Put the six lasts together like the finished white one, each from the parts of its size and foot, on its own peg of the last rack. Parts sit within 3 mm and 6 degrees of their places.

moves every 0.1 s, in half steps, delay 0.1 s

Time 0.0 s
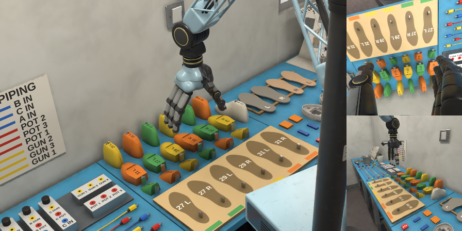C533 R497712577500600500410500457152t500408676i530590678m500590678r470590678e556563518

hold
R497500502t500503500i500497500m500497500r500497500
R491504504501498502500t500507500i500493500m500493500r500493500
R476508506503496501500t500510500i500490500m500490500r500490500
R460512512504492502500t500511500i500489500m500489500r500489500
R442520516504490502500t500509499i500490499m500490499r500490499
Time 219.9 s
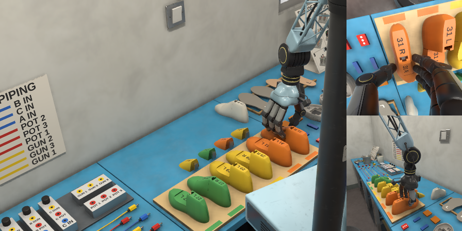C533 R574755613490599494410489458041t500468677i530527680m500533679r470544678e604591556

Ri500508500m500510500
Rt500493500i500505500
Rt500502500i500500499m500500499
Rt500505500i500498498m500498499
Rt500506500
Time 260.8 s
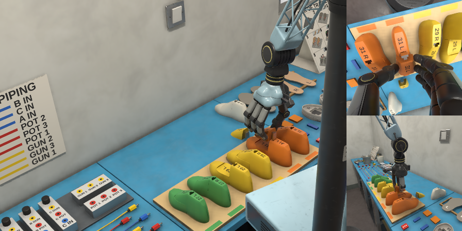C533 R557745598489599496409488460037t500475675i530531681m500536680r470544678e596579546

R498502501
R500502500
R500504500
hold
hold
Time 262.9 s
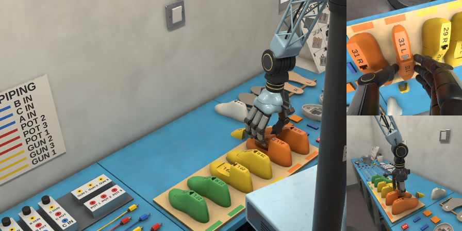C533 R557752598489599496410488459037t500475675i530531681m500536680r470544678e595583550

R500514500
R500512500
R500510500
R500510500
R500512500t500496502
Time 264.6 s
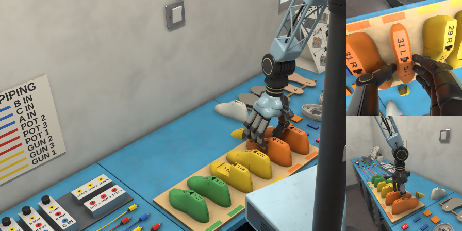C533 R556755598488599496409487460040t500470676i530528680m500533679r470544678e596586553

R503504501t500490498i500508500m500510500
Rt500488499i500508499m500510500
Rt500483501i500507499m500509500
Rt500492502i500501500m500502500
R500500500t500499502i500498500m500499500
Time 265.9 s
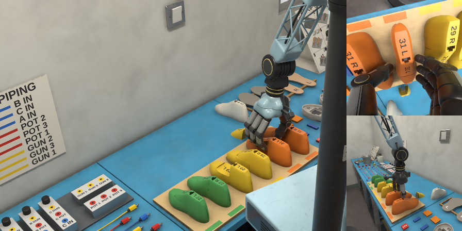C533 R557756598488599496410488459058t500461676i530534678m500543678r470544678e595586553

R499494498
R499484498
R502470499
R501458502
R498446508
R489444519
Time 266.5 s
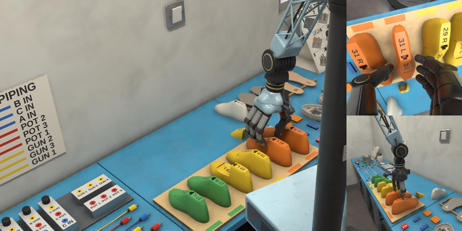C533 R557750598488599496410488459058t500461676i530534678m500543678r470544678e596582549

R471462547500498500500
R455488574501498497500e465520527
R450504588502498496500
R450508588502498496500
R450510585502496496500
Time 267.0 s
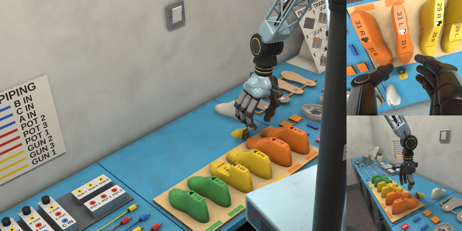C533 R549742612490599497410490458058t500461676i530534678m500543678r470544678e591583551

R451516582502496496500
R459530565502498496500
R471542547504498495500
R485546529504496495500
R493542514
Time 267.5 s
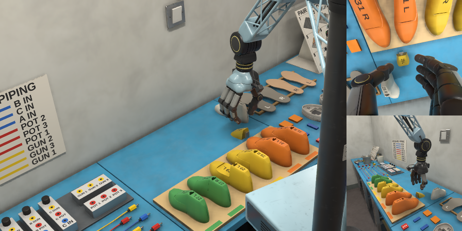C533 R538749631494600497411493455058t500461676i530534678m500543678r470544678e581596563

R496532505503498498500
R498520504505498497500
R498510501502498496500
hold
hold
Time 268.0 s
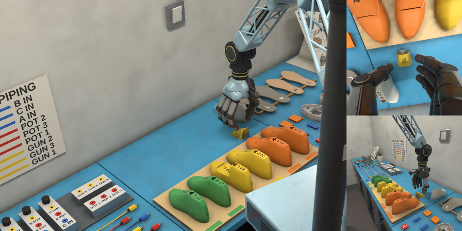C533 R536756633497600499412497453058t500461676i530534678m500543678r470544678e576602566

hold
R499504498
R499510498
R500516500
R500522500
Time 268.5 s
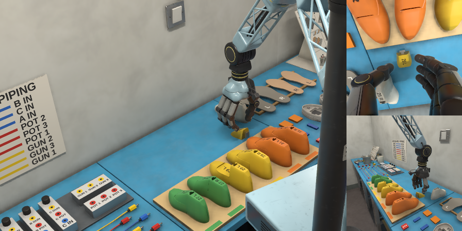C533 R536757633497600499412497453058t500461676i530534678m500543678r470544678e576602566

R500526500
R500526500
R500526500
R500524500
R499518498
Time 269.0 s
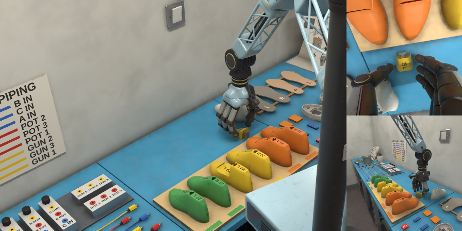C533 R536764633497600499412497453058t500461676i530534678m500543678r470544678e575606569

R499512498
hold
hold
hold
Rt500512500i500492501m500491501
Ri500494502m500492501
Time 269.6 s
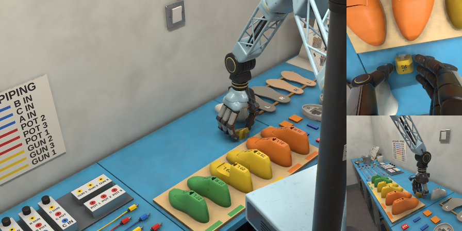C533 R536767633497600499412497453058t500461676i530534678m500543678r470544678e575608570

Ri500493501m500492501
Ri500492500m500491500
Rt500503500i500490499m500490500
Rt500505500m500490499
Rt500508499m500489498
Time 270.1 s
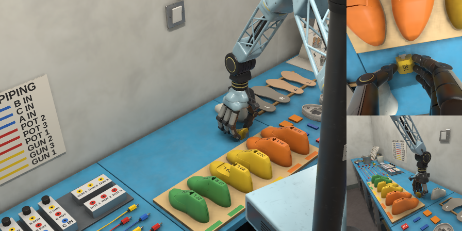C533 R536767633497600499412497453038t500471676i530526680m500532679r470544678e575608570

Rt500511498m500489498
Rt500513497m500490498
Rt500515495i500493498
Rt500517494
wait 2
R500496500
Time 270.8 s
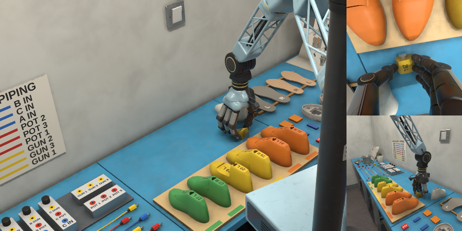C533 R536766633497600499412497453035t500473676i530526680m500531680r470544678e575608570

R500488500
R499484498
R499484498
R500488500
hold
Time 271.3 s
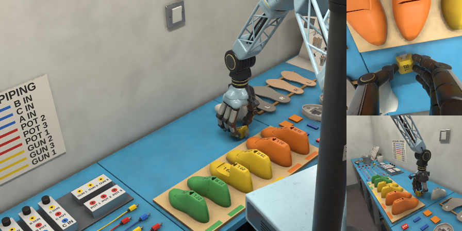C533 R536763633497600499412497453034t500474676i530527681m500531680r470544678e575606569

hold
hold
R500494500
R500486500
R502474499
R502464499499502503500
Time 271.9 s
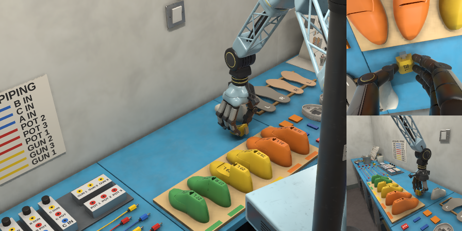C533 R536761633497600499412497453034t500474676i530527681m500531680r470544678e575605568

R502450499
R498440494
R486442471498502501500
R475450447
R470468431499502503500
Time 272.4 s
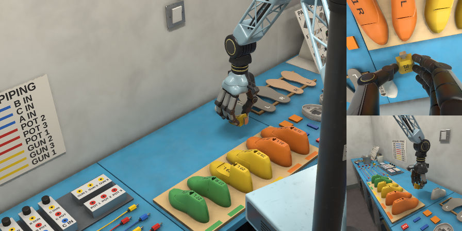C533 R535748629496600499411495455034t500474676i530527681m500531680r470544678e578596562

R467484419499504503500
R466492415
R465490413499502503500
R465490413499502503500
R468492414497502502500
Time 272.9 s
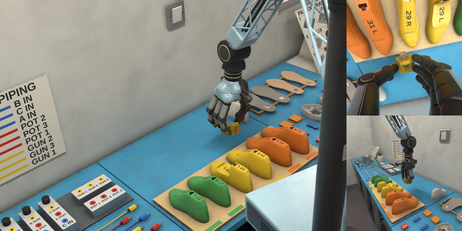C533 R525743607493600499410494457034t500474676i530527681m500531680r470544678e573584552

R466492415497502502500
R467492416499502503500
R475496414499502503500
R485500414497504502500
R499502422
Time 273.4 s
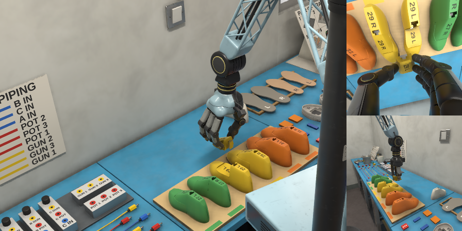C533 R517742584491600499409492459034t500474676i530527681m500531680r470544678e567576542

R509504432498502501500
R511504447
R509504459499500503500
R508502471
R505500482
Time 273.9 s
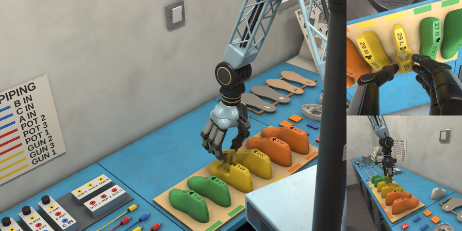C533 R519743569490599499409490460034t500474676i530527681m500531680r470544678e566571536

R502500492
R501500497
hold
hold
R500502500498502501500
R499504503
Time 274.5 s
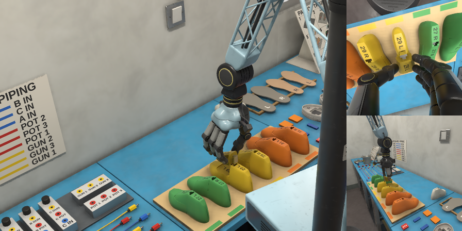C533 R519743567489599498409490460034t500474676i530527681m500531680r470544678e566571535

hold
R499502503501500502500
hold
hold
hold
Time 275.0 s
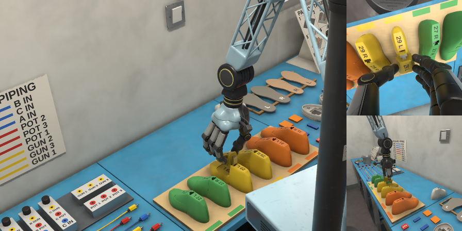C533 R519744568488599498409489461034t500474676i530527681m500531680r470544678e567571536

R501500497
R501502497
R501504497
R500504500
R500502500
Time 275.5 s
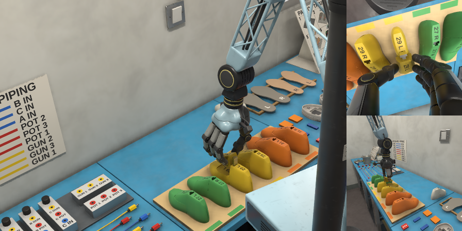C533 R519744567488599498409489461034t500474676i530527681m500531680r470544678e567572536

R500502500
R500504500
R500504500
R500504500
hold
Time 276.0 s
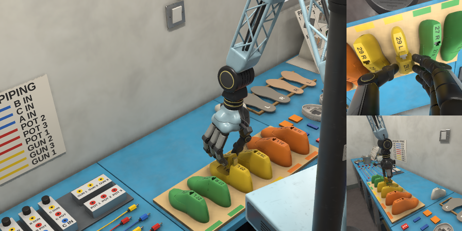C533 R519745567488599498409489461034t500474676i530527681m500531680r470544678e566572537

R500502500
hold
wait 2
R500504500500502500500
R502508499
R502510499
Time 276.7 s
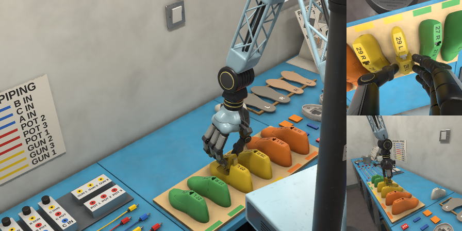C533 R519746567488599499408489462034t500474676i530527681m500531680r470544678e566573538

R500510500
R501512502
R501512502
R500512500
R500510500
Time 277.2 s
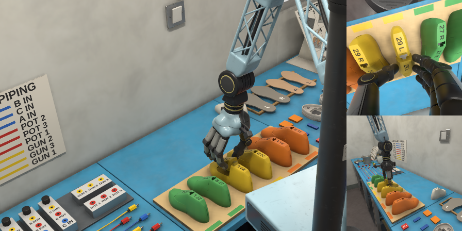C533 R520749568488599498408489462034t500474676i530527681m500531680r470544678e564575540

R502506499
R502502499
hold
hold
R500504500
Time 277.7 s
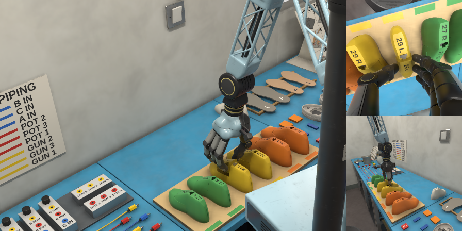C533 R520751567488599499408489462034t500474676i530527681m500531680r470544678e564576541

R500510500
R500514500
R500512500
R499510498
R499508498
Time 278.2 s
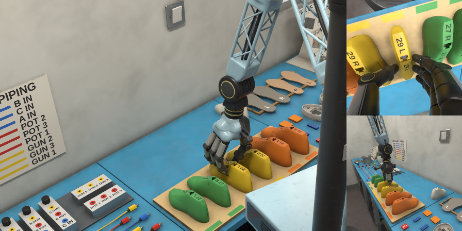C533 R520754568488599499408489462034t500474676i530527681m500531680r470544678e562577542

R500508500
R502508499
Rt500498501
R500508500t500496501
R500508500500500500500
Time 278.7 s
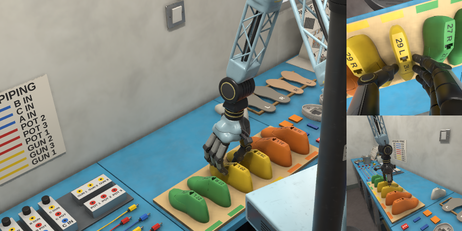C533 R519754567488599498408488462034t500473676i530527680m500531680r470544678e562578543

R502508499t500497501
Rt500501500m500492498
R503506501t500505500
R503502501
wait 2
Rt500492500i500505500m500506500
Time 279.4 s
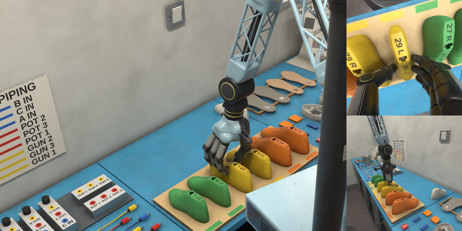C533 R519755567488599498408488462036t500470677i530525680m500528679r470544678e562578543

Rt500486499i500508500m500509500
Ri500508500m500509500
Rt500488499m500510500
Rt500498500i500500499m500504500
Rt500503500m500501500
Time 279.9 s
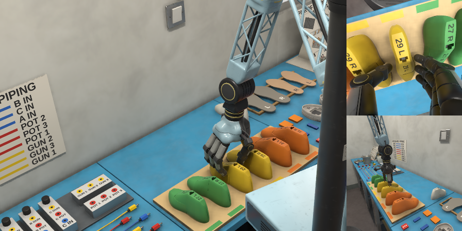C533 R520755567488599498408488462060t500456676i530533680m500539679r470544678e562579544

Rt500505500
Ri500499499m500499499
Rt500503499
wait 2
R500494500
R503486501
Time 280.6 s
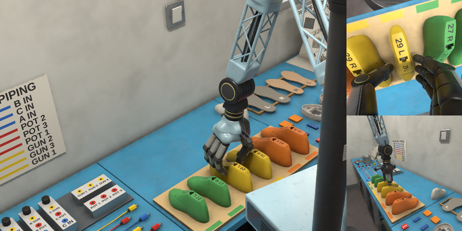C533 R519755567488599498408488462054t500461676i530530678m500539678r470544678e562578543

R501474502
R500466500
R500452500
R500438500e526462455
R501426502501494497500
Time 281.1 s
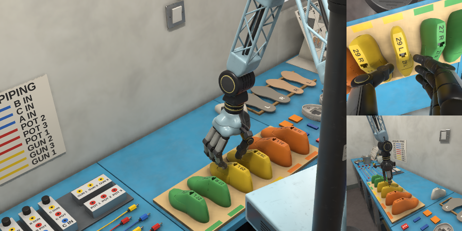C533 R520747567488599499408488462054t500461676i530530678m500539678r470544678e566573538

R501418502500488496500
R505418511501486494500
R508422519501486494500
R507424529501486494500
R507424533501486494500
